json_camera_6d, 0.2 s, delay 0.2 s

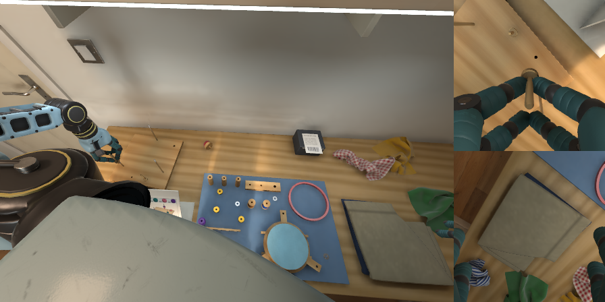R 542 226 364, 0 53 85, -52 -72 46, 112, tips 19 -66 131, 19 66 131, -19 66 131, -19 -66 131. L -430 15 646, 1 54 84, -80 51 -32, 1, tips 19 8 131, 19 -8 131, -19 -6 131, -19 6 130. Base. Head 29 57. Camera 751, 0 -54 -84
{"right": {"position": [0.542, 0.226, 0.364], "rotation": [-0.852, 0.442, -0.281, -0.523, -0.720, 0.455], "gripper": 0.112, "thumb": [0.019, -0.066, 0.131], "index": [0.019, 0.066, 0.131], "middle": [-0.019, 0.066, 0.131], "ring": [-0.019, -0.066, 0.131]}, "left": {"position": [-0.430, 0.015, 0.646], "rotation": [0.606, 0.667, -0.433, -0.795, 0.513, -0.323], "gripper": 0.001, "thumb": [0.019, 0.008, 0.131], "index": [0.019, -0.008, 0.131], "middle": [-0.019, -0.006, 0.131], "ring": [-0.019, 0.006, 0.130]}, "base": [0.000, 0.000, 0.000], "head": [0.500, 1.000]}

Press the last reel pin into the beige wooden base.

{"right": {"position": [0.542, 0.226, 0.364], "rotation": [-0.852, 0.442, -0.281, -0.523, -0.720, 0.455], "gripper": 0.112, "thumb": [0.019, -0.066, 0.131], "index": [0.019, 0.066, 0.131], "middle": [-0.019, 0.066, 0.131], "ring": [-0.019, -0.066, 0.131]}, "left": {"position": [-0.452, 0.042, 0.691], "rotation": [0.662, 0.629, -0.407, -0.750, 0.559, -0.355], "gripper": 0.000, "thumb": [0.019, -0.002, 0.126], "index": [0.019, 0.008, 0.123], "middle": [-0.019, 0.010, 0.123], "ring": [-0.019, -0.009, 0.122]}, "base": [0.000, 0.000, 0.000], "head": [0.499, 0.998]}
